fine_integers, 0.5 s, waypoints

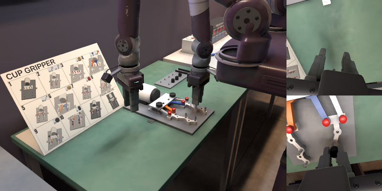R 250 22 67, 0 1 -100, 0 -100 -1, 17. L 374 289 131, 0 0 -100, -92 39 0, 37. Base. Camera -127 858 571, 54 -69 -47, -79 -61 -2
25041,2196,6696,-31359,65,-64,1667,37368,28940,13124,17389,-26145,-25,3665,0,0,0

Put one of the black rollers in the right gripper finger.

25029,2142,6016,-31356,72,-63,36,37423,28934,13103,17385,-26147,-45,3665,7,-6,-1
